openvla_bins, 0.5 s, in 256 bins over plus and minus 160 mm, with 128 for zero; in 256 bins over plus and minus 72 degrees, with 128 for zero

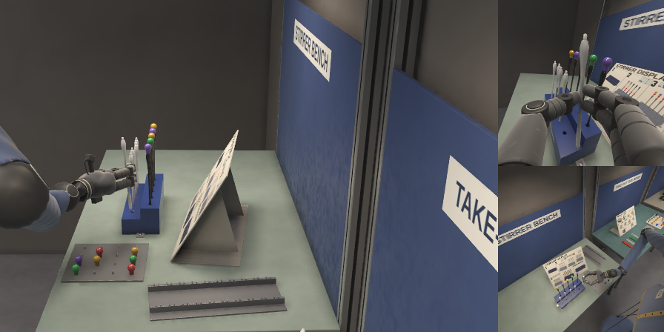R -358 18 1859, 42 -23 88, 91 4 -42, 0, tips 0 -12 176, 15 11 178, -15 11 178. Base. Camera 866, 3 -94 -34

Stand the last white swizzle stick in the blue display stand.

132 124 163 137 126 136 0 128 128 128 128 128 128 128 128 128 128 128 128
